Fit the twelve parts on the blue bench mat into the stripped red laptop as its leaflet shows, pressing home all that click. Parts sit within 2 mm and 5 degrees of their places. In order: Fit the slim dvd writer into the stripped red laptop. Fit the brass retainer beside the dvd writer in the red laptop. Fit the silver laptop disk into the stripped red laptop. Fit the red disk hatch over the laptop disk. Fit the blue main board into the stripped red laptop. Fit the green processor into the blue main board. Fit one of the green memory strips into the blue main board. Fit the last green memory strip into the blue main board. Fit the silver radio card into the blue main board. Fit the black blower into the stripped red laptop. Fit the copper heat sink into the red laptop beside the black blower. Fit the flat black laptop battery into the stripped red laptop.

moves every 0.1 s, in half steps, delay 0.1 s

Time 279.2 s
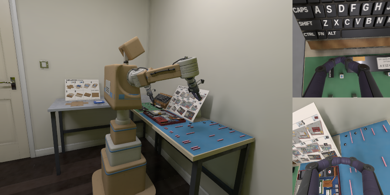C510 R601545496550576542527532409000t500494629i500504629e552493416 L527590661538590518545499411000t500505645i500496646e449502653

L497486501
hold
hold
hold
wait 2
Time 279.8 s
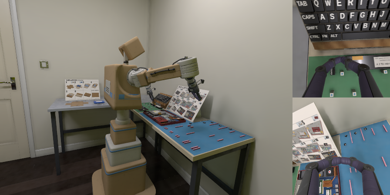C510 R601545496550576542527532409000t500494629i500504629e552493416 L526587662538591518545499411000t500505645i500496646e448501653

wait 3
L497486501t500477485i500537472
L498476499500496500500t500496496i500514490
L501474494492478503500t500520501i500483500
L503480488484458506500t500526502i500471501
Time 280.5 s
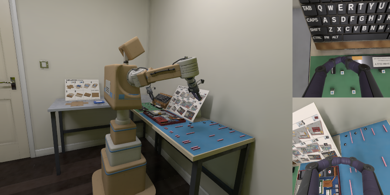C510 R601545496550576542527532409000t500494629i500504629e552493416 L526584662537591519548499412000t500508645i500496645e448500653

R499498497 L505484485479442508500t500524502e552482482
L504490480478430510500
L504492480481424509500
L502494481483424510500
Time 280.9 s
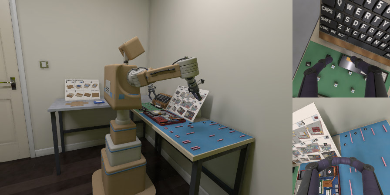C510 R601545496550576542527532409000t500494629i500504629e552493416 L527582659523595518582491443047t500533646i500469647e457497649

L501494483485422509500
L504496482489422510500e569490458
L504498480493426510500e570480450
L504496482496430509500e562492453
